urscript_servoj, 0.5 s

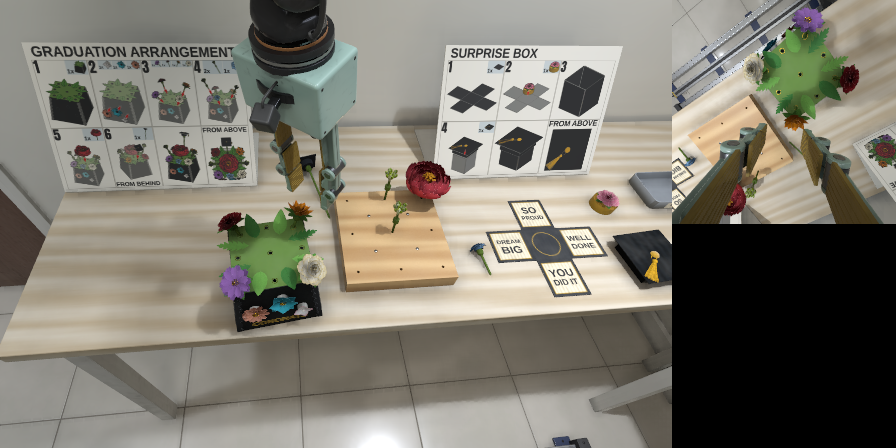R joints 11 41 107 2 25 -18, 805 -144 217, 12 -1 -99, -9 100 -2, 56. Torso joints 244. Base. Camera 486 -419 671, 50 34 -80, 63 -77 6
servoj([0.1903, 0.7238, 1.8666, 0.0363, 0.4311, -0.3136])
rq_move(174)
set_torso([0.244])
set_base([0.000, 0.000, 0.0000])

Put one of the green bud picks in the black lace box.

servoj([0.3234, 0.7987, 1.7304, 0.4334, 0.3925, -0.9158])
rq_move(182)
set_base([0.000, 0.000, -0.0001])
